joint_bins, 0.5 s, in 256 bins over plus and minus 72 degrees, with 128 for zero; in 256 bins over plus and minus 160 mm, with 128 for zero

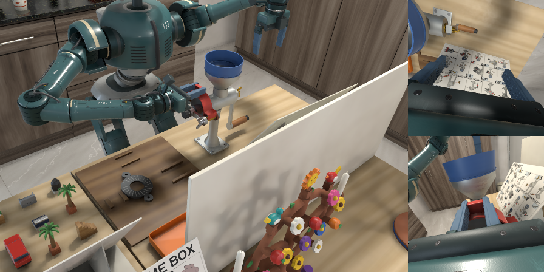R joints 76 54 -82 115 -9 30 -90, 409 -12 1058, 0 100 0, 100 0 1, 27. L joints 128 47 -97 88 116 -111 44, 440 265 1150, 0 0 -100, 0 100 0, 110. Torso joints 330. Base. Camera 1192 -697 1682, -58 54 -62, 64 77 7

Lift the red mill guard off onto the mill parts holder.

134 149 130 126 130 153 131 49 128 128 128 128 128 128 128 255 128 128 128 128
